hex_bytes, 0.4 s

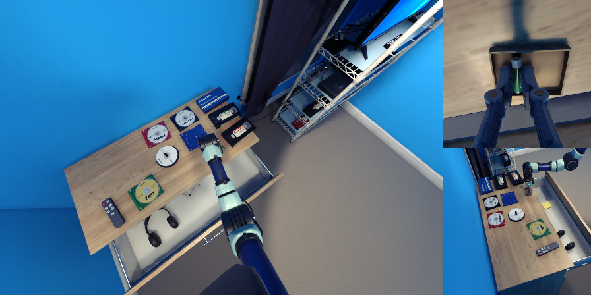R -53 780 230, 0 100 0, 92 0 38, 10. Base. Camera 1598, 0 93 36, 100 0 0

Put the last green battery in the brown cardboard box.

7FF8017B0800800800C0A800800800
